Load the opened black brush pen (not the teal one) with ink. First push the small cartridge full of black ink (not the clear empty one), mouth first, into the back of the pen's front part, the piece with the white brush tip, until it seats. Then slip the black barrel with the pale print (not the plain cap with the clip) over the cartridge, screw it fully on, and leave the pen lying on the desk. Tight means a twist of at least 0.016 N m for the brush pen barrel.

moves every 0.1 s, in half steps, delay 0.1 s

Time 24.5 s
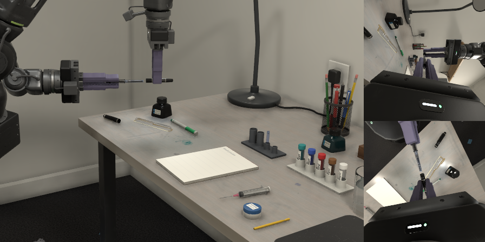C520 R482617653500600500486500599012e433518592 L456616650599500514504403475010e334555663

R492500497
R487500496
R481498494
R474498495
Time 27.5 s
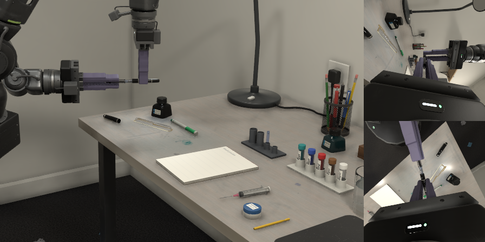C520 R473617652499600500486500599012e428514589 L456616650599500514504403475010e334555663

hold
R498498498
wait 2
R496498499
R494498499
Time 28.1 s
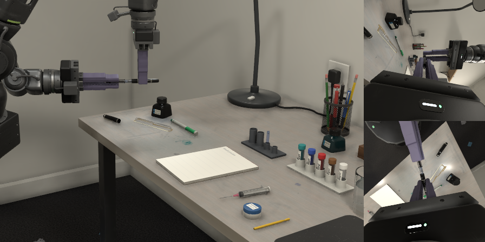C520 R473617652500600500486500599012e428514589 L456616650599500514504403475010e334555663

R492498499
R490498498
R488498498
R486498498
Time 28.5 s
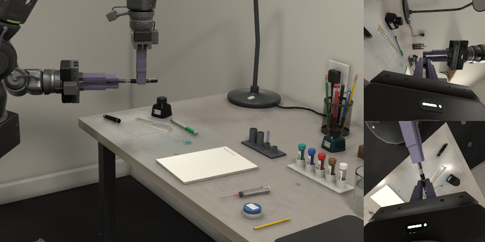C520 R471617652500600500486500599012e427514588 L456616650599500514504403475010e334555663

R486498498
R490496498
hold
R494498497
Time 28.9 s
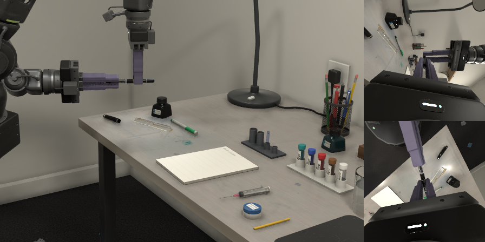C520 R469617651500600500486500599012e426513588 L456615650599500514504403475010e334555664

hold
hold
L500498500544500506500e521476471
L500498500589500512500
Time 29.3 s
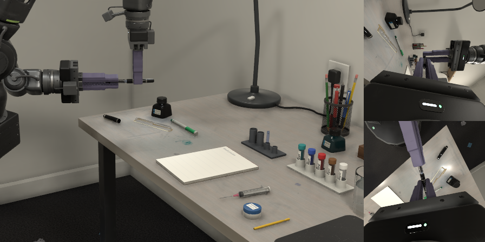C520 R469617651500600500486500599012e426513587 L456616650599500514504403475010e334555664

L500498500603498512500
L500498500603498512500
L500498500603500514500
L500498500603500514500e534472435
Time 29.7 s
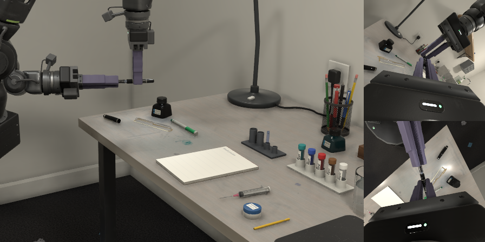C520 R469617651501600500486500599012e426513587 L456616649599500514513454412010e343544649

L500500500603500512500
R496498499 L500498500603500512500e523486453
L500498502603500512500e513494474
L500498502603500512500e506498487
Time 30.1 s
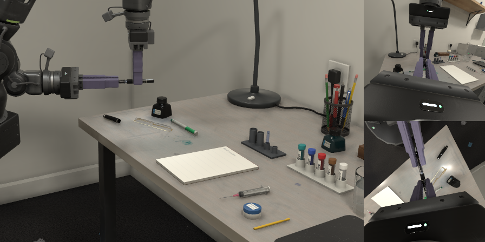C520 R469617651501600500486500599012e426513588 L456616649599500514514522403010e348541640

L500498500603500512500e503500494
L500498500605500513500e500498498
L500498500605500513500e500498498
L498498500603500514500e500500498
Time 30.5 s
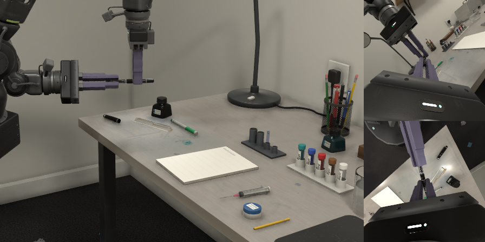C520 R469617651501600500486500599012e426513588 L456616650599500514507585448010e349541638

L498498500603500514500e500500498
L500498500603500512500e502500498
L500498500603500512500e506498489
L500498500603500514500e507498485
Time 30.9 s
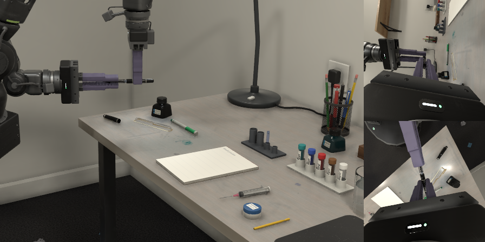C520 R469617651500600500486500599012e426513588 L456616650599500514497597525010e349541638

L498498500603500514500e503498492
L498498500595500513515e500500498
L500498500561500509507e500502500
L500498500524500502500
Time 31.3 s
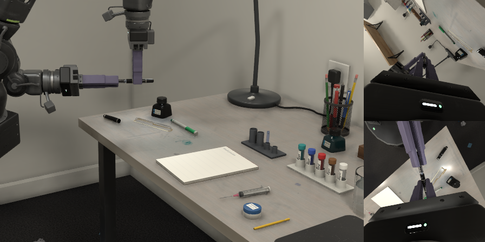C520 R469617651500600500486500599012e426513588 L456616650599500514488551585010e350540636

L498498500506500501500
hold
hold
hold
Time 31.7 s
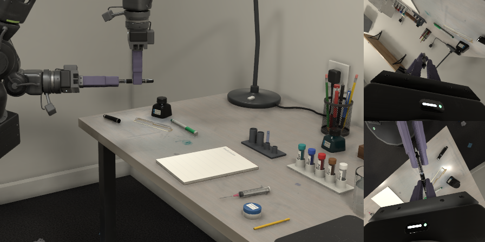C520 R469617651500600500486500599012e426513588 L456616650599500514487541590017e350540636

hold
hold
L498498498454500494500
L498498498409498488500
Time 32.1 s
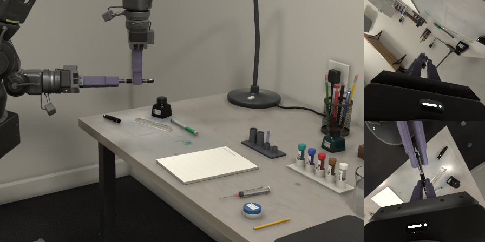C520 R469617651500600500486500599012e426513588 L456616650599501514487546588017e350540636

L498496500395498485500
L498498498395500485500
L498498500395502485500
L498498500395502485500
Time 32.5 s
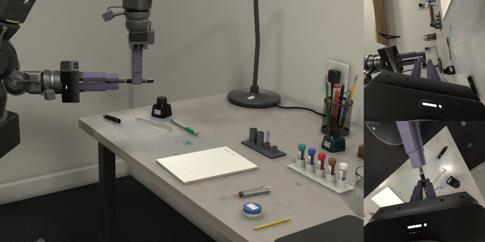C520 R469617651500600500486500599012e426513588 L456616650599500515497599516017e342546652

L496498497395502485500e462544562
L496498497395500485500
L498496500395500485500
L498498498395502485500
